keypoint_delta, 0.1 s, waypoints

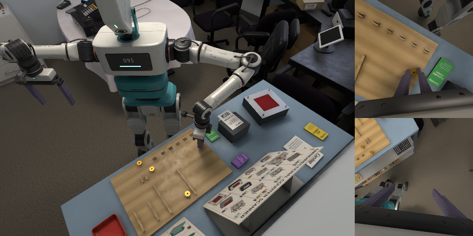R -579 624 626, 0 100 0, -100 0 9, 128. L 53 896 548, 0 100 0, 31 0 95, 24. Base. Camera 930, -6 78 62, 100 7 0

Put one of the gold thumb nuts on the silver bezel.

R499500500502499501502500499 L502484501496500487502500511
